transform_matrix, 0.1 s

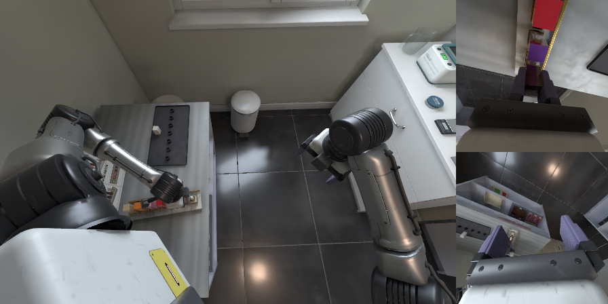R 493 18 381, 0 0 -100, 0 -100 0, 94. L 138 263 111, 0 0 -100, 52 85 0, 24. Base. Camera 198 45 857, 26 30 -92, 76 -65 0
right matrix: 1.000 0.000 0.000 0.493 0.000 -1.000 0.000 0.018 0.000 0.000 -1.000 0.381; gripper: 0.094
left matrix: -0.855 0.519 0.003 0.138 0.519 0.855 0.000 0.263 -0.002 0.002 -1.000 0.111; gripper: 0.024
base: 0.000 0.000 0.000

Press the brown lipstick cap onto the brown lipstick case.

left matrix: -0.854 0.520 0.003 0.138 0.520 0.854 0.000 0.265 -0.002 0.002 -1.000 0.105; gripper: 0.016
